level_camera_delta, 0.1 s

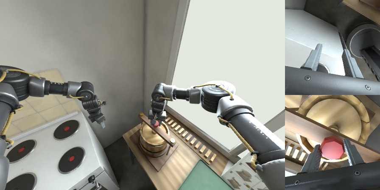R 94 587 408, 0 100 0, -99 0 14, 49. L -288 568 392, 0 100 0, 77 0 -63, 44. Base. Camera 861, 0 62 79, 100 0 0

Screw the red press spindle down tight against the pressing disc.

R500500499500500500512 L500500500 B500500500
